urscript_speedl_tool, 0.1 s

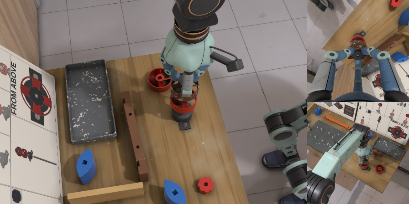R 58 682 456, 0 100 0, -89 0 -46, 22, tips 0 -18 146, 15 10 146, -17 11 146. Base. Camera 1684, -1 86 51, 100 1 0

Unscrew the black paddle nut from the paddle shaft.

speedl(in_tool([-0.003, 0.003, -0.005, 0.00, 0.00, -0.09]), a=5)
rq_move(243)
set_thumb([0.000, 0.000, 0.000])
set_index([0.000, 0.000, 0.000])
set_middle([0.000, 0.000, 0.000])
set_base([0.000, 0.000, 0.00])
